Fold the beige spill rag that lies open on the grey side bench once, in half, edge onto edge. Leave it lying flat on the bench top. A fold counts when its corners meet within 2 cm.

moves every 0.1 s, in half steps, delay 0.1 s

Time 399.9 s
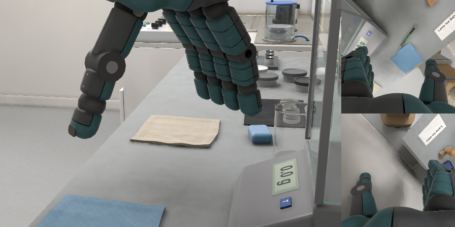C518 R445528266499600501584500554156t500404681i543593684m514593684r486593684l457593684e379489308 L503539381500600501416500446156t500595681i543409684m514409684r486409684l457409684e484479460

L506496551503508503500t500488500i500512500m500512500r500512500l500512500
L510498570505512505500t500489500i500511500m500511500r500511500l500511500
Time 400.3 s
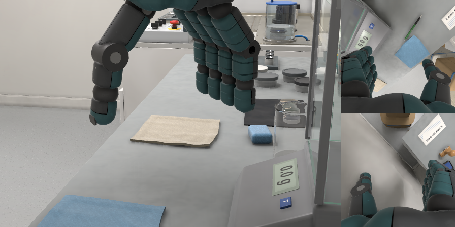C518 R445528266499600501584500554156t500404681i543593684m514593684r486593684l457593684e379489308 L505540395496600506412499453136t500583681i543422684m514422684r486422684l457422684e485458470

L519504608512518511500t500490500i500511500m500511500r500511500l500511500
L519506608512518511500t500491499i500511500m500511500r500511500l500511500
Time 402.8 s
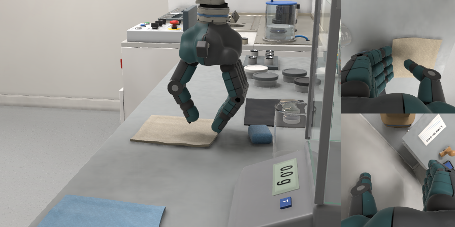C518 R445528266499600501584500554156t500404681i543593684m514593684r486593684l457593684e379489307 L522575480495600501403495523033t500531680i543472683m514472683r486472683l457472683e468448490

L494492501
L492490500
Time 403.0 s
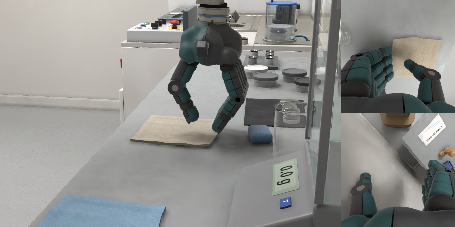C518 R445528266499600501584500554156t500404681i543593684m514593684r486593684l457593684e379489307 L522574480495600501403495523033t500531680i543472683m514472683r486472683l457472683e468447490

L494492501
hold
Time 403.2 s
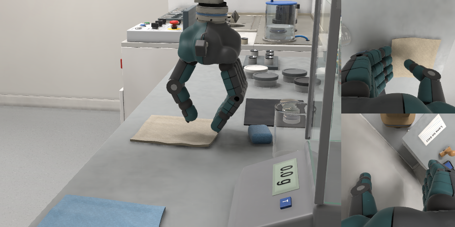C518 R445528266499600501584500554156t500404681i543593684m514593684r486593684l457593684e379489307 L521574480495600501403495523033t500531680i543472683m514472683r486472683l457472683e468447490

hold
L500496502
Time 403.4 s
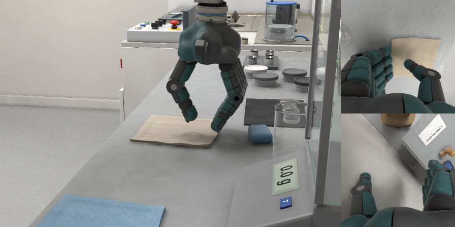C518 R445528266499600501584500554156t500404681i543593684m514593684r486593684l457593684e379489307 L521574480495600501403495523033t500531680i543472683m514472683r486472683l457472683e468447490

L501498506498502500500
L502500509
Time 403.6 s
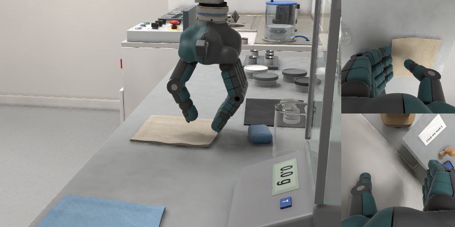C518 R445528266499600501584500554156t500404681i543593684m514593684r486593684l457593684e379489307 L522574481495600501403495523033t500531680i543472683m514472683r486472683l457472683e468448490

L502502511
L501502506
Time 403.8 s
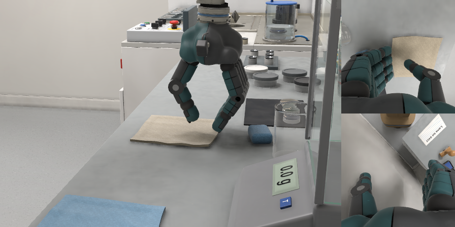C518 R445528266499600501584500554156t500404681i543593684m514593684r486593684l457593684e379489307 L523575482495600501403495523033t500531680i543472683m514472683r486472683l457472683e467449490

L499500504
L498498500
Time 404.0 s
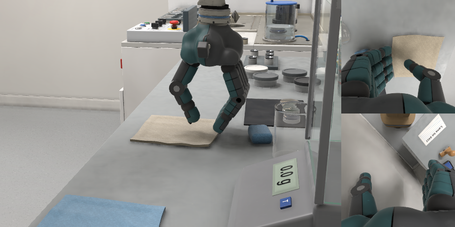C518 R445528266499600501584500554156t500404681i543593684m514593684r486593684l457593684e379489307 L523576482495600501403495524033t500531680i543472683m514472683r486472683l457472683e467450490

L496500501
L496500501
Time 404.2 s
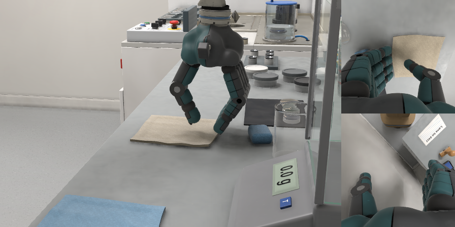C518 R445528266499600501584500554156t500404681i543593684m514593684r486593684l457593684e379489307 L523576482495600501403495524033t500531680i543472683m514472683r486472683l457472683e467451490

L496500501
L498500501
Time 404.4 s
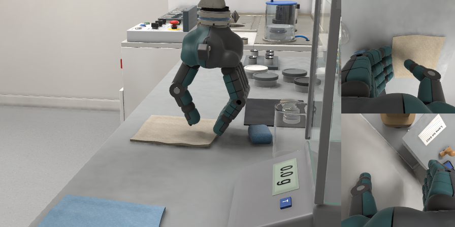C518 R445528266499600501584500554156t500404681i543593684m514593684r486593684l457593684e379489307 L523577482495600501403495523033t500531680i543472683m514472683r486472683l457472683e466452490

L498500501
hold
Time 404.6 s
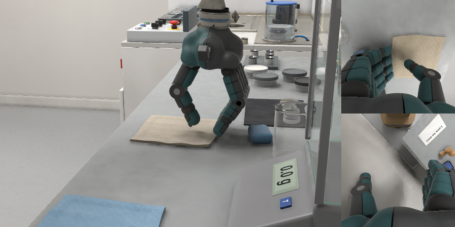C518 R445528266499600501584500554156t500404681i543593684m514593684r486593684l457593684e379489307 L523577482495600501403495523033t500531680i543472683m514472683r486472683l457472683e466453490

L496496499
hold
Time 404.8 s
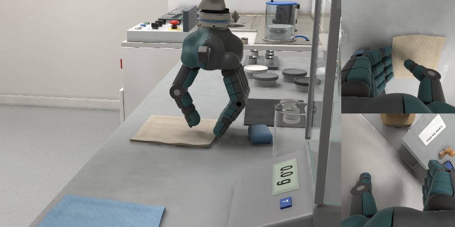C518 R445528266499600501584500554156t500404681i543593684m514593684r486593684l457593684e379489307 L523577482495600501403495524033t500531680i543472683m514472683r486472683l457472683e466453490

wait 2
L498496501
L498498501
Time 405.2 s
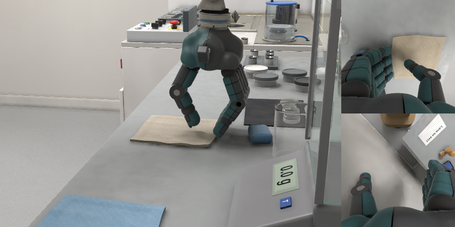C518 R445528266499600501584500554156t500404681i543593684m514593684r486593684l457593684e379488307 L523577482495600501403495524033t500531680i543472683m514472683r486472683l457472683e466453490

L496500501
L496500501
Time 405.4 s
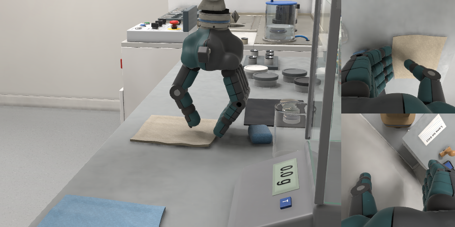C518 R445528266499600501584500554156t500404681i543593684m514593684r486593684l457593684e379489307 L523578482495600501403495524033t500531680i543472683m514472683r486472683l457472683e466454490

L496500501
L496500499
